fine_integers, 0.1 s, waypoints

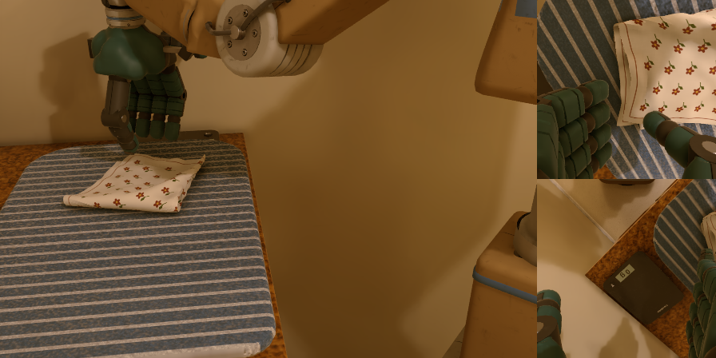R 646 4 266, 0 0 -100, 0 100 0, 156, tips 0 -96 181, 43 93 184, 14 93 184, -14 93 184, -43 93 184. L 644 215 136, -1 1 -100, -34 94 1, 39, tips 0 34 180, 43 -31 183, 14 -31 183, -14 -31 183, -43 -31 183. Camera -94 785 515, 56 -69 -46, -78 -62 -1
64602,427,26615,-20,-31395,35,15640,0,-9583,18063,4273,9286,18367,1425,9286,18367,-1424,9286,18367,-4273,9286,18367,64418,21470,13611,5408,-30858,-210,3929,0,3423,18033,4273,-3086,18344,1424,-3086,18344,-1424,-3086,18344,-4273,-3086,18344

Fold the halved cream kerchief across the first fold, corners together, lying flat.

64606,485,26602,-3,-31404,23,15640,0,-9581,18064,4273,9284,18368,1424,9284,18368,-1424,9284,18368,-4273,9284,18368,65035,21671,13204,8487,-30167,-211,3874,0,3406,18027,4273,-3121,18353,1424,-3121,18353,-1424,-3121,18353,-4273,-3121,18353
